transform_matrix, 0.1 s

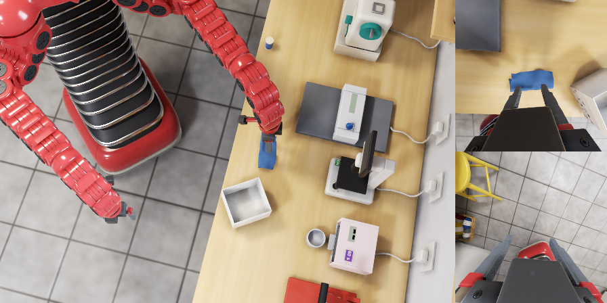R 648 -203 42, 0 0 -100, -52 -85 0, 80. L 690 341 82, 11 6 -99, 81 -59 5, 42. Camera 1081 -95 1657, -26 18 -95, 52 86 2
right matrix: 0.852 -0.523 -0.002 0.648 -0.523 -0.852 -0.001 -0.203 -0.001 0.002 -1.000 0.042; gripper: 0.080
left matrix: 0.578 0.809 0.106 0.690 0.809 -0.585 0.059 0.341 0.110 0.051 -0.993 0.082; gripper: 0.042

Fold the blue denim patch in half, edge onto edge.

right matrix: 0.853 -0.523 -0.002 0.648 -0.523 -0.853 -0.001 -0.204 -0.001 0.002 -1.000 0.042
left matrix: 0.559 0.823 0.103 0.689 0.822 -0.566 0.062 0.342 0.109 0.051 -0.993 0.082
